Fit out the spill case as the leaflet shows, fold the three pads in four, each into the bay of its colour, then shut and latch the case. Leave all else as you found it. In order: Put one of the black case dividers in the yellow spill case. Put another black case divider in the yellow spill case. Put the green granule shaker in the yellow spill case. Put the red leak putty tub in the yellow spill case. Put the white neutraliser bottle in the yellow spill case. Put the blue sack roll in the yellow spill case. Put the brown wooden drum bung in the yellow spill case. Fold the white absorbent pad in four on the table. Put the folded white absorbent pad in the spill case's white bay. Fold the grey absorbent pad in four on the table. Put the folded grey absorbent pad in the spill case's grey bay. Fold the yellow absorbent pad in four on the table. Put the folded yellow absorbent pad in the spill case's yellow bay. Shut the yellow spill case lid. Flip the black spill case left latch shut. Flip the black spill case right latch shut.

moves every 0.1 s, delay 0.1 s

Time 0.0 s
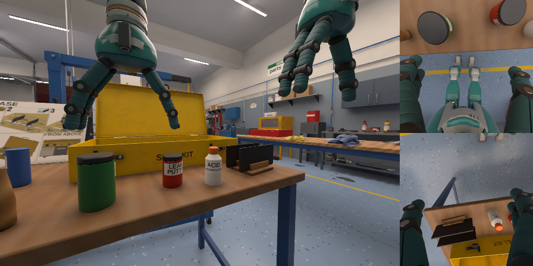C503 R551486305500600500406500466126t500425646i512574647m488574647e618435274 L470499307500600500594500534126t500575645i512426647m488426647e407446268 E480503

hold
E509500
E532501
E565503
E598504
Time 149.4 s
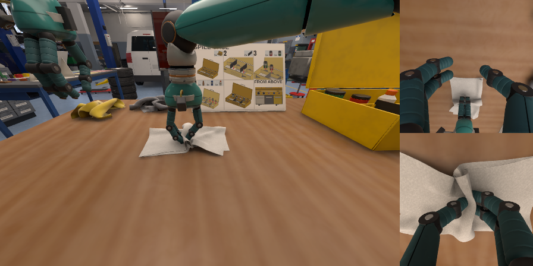C530 R490550330500600500400500491000t500494646i512511647m488510647e549482286 L433516325500600500492500600040t500529645i512472647m488472647e387455266 E500530

R500493500
R500491500
R500491500
R500492501
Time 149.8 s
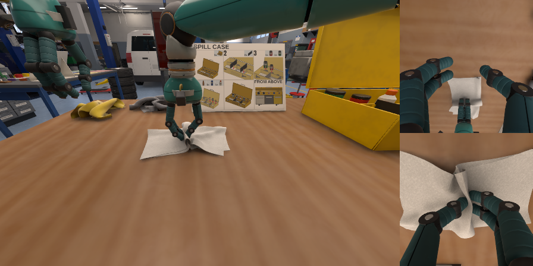C530 R490547330500600500400500490000t500494646i512511647m488510647e550480286 L433516325500600500492500600040t500529645i512472647m488472647e387455266 E500530

R500491500
R500486499
R500480499e502486502
R500476499
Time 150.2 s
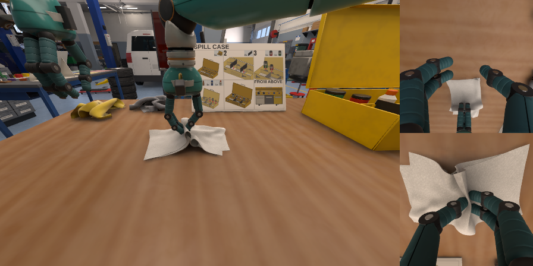C530 R490541330500600500400500491000t500494646i512511647m488510647e550478286 L433516325500600500492500600040t500529645i512472647m488472647e387455266 E500530

R500474499
R500473500
R500472500
R501472501
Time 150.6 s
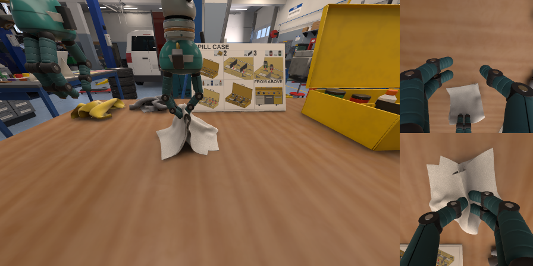C530 R490531330500600500400500490000t500494646i512511647m488510647e551471287 L433516325500600500492500600040t500529645i512472647m488472647e387455266 E500530

R501472501
R500474501
R500477500
R500483499
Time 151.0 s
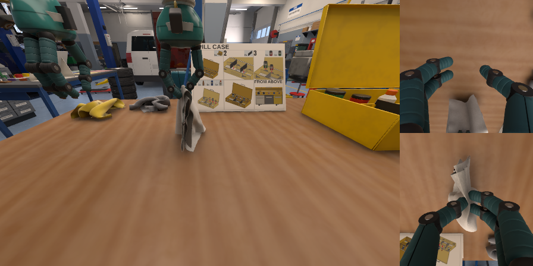C530 R490518331500600500400500491000t500494646i512511647m488510647e551465287 L433516325500600500492500600040t500529645i512472647m488472647e387455266 E500530

R500489499
R500494500
hold
hold
